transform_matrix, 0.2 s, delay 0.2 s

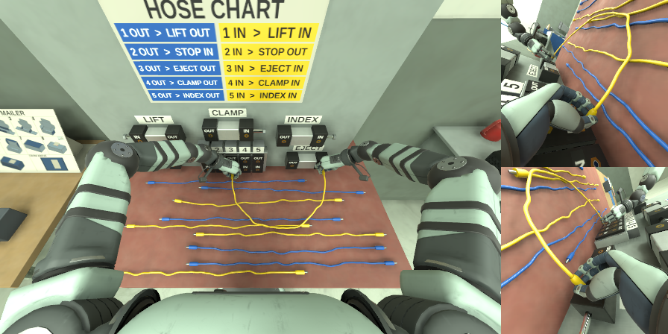R 571 -315 896, 23 -1 -97, 5 100 0, 8, tips 7 27 104, 20 47 105, 3 48 105, -9 36 47. L 564 79 867, 18 -1 -98, 3 100 0, 8, tips 13 -27 105, 20 -47 106, 6 -48 105, -8 -36 47. Base. Head 0 54. Camera 129 -1 1546, 58 0 -81, 0 -100 0
right matrix: -0.971 0.049 0.232 0.571 0.048 0.999 -0.009 -0.315 -0.233 0.002 -0.973 0.896; gripper: 0.008; thumb: 0.007 0.027 0.104; index: 0.020 0.047 0.105; middle: 0.003 0.048 0.105; ring: -0.009 0.036 0.047
left matrix: -0.984 0.034 0.175 0.564 0.034 0.999 -0.006 0.079 -0.175 0.000 -0.985 0.867; gripper: 0.008; thumb: 0.013 -0.027 0.105; index: 0.020 -0.047 0.106; middle: 0.006 -0.048 0.105; ring: -0.008 -0.036 0.047
base: 0.000 0.000 0.000
head: 0.002 0.947

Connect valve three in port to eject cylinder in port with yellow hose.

right matrix: -0.972 0.049 0.232 0.570 0.048 0.999 -0.009 -0.315 -0.232 0.002 -0.973 0.897; gripper: 0.000; thumb: 0.011 0.050 0.096; index: 0.018 0.038 0.101; middle: 0.004 0.036 0.098; ring: -0.009 0.037 0.047
left matrix: -0.984 0.034 0.175 0.563 0.034 0.999 -0.006 0.079 -0.175 0.000 -0.985 0.869; gripper: 0.000; thumb: 0.015 -0.050 0.096; index: 0.017 -0.034 0.100; middle: 0.005 -0.037 0.100; ring: -0.008 -0.037 0.047
